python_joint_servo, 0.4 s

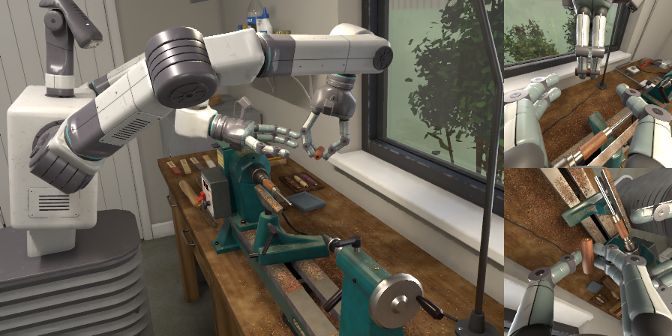R joints -35 142 34 66 -38 97 44, 602 -317 344, -24 17 -96, -79 54 29, 13, tips 0 -16 145, 12 14 146, -12 14 146. L joints 126 -3 -97 98 -145 60 5, 543 -275 355, 79 -55 -26, -57 -82 0, 84, tips 0 52 146, 12 -49 146, -12 -49 146. Torso joints 198. Camera 166 -1223 660, 28 90 -33, 95 -32 -8
right.servo_j([-0.615, 2.482, 0.602, 1.151, -0.660, 1.686, 0.768])
right.gripper.move(0.013)
right.move_thumb(0.000, -0.016, 0.145)
right.move_index(0.012, 0.014, 0.146)
right.move_middle(-0.012, 0.014, 0.146)
left.servo_j([2.204, -0.045, -1.699, 1.714, -2.525, 1.046, 0.079])
left.gripper.move(0.084)
left.move_thumb(0.000, 0.052, 0.146)
left.move_index(0.012, -0.049, 0.146)
left.move_middle(-0.012, -0.049, 0.146)
torso.move(0.198)

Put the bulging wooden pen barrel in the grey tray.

right.gripper.move(0.001)
right.move_thumb(0.000, -0.002, 0.140)
right.move_index(0.012, 0.004, 0.143)
right.move_middle(-0.012, 0.005, 0.143)
left.servo_j([2.171, -0.084, -1.714, 1.614, -2.539, 0.992, 0.050])
left.gripper.move(0.081)
left.move_thumb(0.000, 0.050, 0.145)
